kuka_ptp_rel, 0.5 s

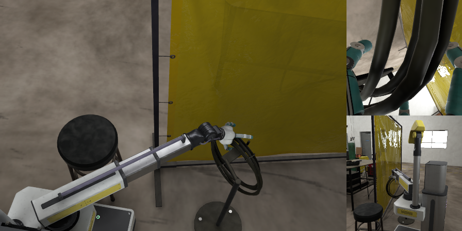R joints 52 141 141 -10 -41 -13, 587 -731 720, 37 -66 -65, 67 -29 68, 121, tips 0 -69 147, 59 34 147, -59 34 147. Torso joints 400. Camera -366 -501 2379, 52 6 -85, 16 -99 3

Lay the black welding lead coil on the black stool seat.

PTP_REL {A1 -0.06, A2 1.8, A3 1.8, A4 -0.54, A5 -0.78, A6 0.47}
GRIP(89.4)
SET_thumb({thumb_x 0.0, thumb_y 9.9, thumb_z 0.1})
SET_index({index_x -13.6, index_y -8.2, index_z 0.0})
SET_middle({middle_x 13.6, middle_y -8.2, middle_z 0.0})
